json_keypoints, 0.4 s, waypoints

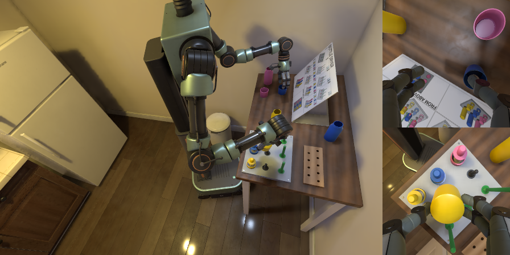R 311 -285 163, -4 27 -96, 89 45 9, 43, tips 0 -30 145, 12 31 146, -12 30 146. L 532 148 129, -1 -31 -95, 0 95 -31, 70, tips 0 44 146, 12 -43 147, -12 -43 147. Base. Camera 111 -768 994, -16 62 -77, 97 -4 -23
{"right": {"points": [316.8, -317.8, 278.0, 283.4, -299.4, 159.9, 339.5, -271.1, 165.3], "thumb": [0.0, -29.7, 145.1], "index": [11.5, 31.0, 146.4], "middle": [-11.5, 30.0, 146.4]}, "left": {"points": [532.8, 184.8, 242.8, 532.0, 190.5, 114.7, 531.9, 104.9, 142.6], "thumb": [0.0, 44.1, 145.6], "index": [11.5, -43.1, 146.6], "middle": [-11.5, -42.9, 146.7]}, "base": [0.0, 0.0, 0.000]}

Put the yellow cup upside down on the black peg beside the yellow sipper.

{"right": {"points": [306.2, -341.0, 269.4, 284.5, -351.9, 149.4, 324.8, -324.9, 149.5], "thumb": [0.0, -16.9, 141.7], "index": [11.5, 19.5, 144.3], "middle": [-11.5, 19.6, 144.4]}, "left": {"points": [554.8, 193.5, 245.6, 554.7, 232.6, 123.6, 554.4, 142.7, 128.0], "thumb": [0.0, 44.4, 145.6], "index": [11.5, -43.3, 146.6], "middle": [-11.5, -43.2, 146.8]}}
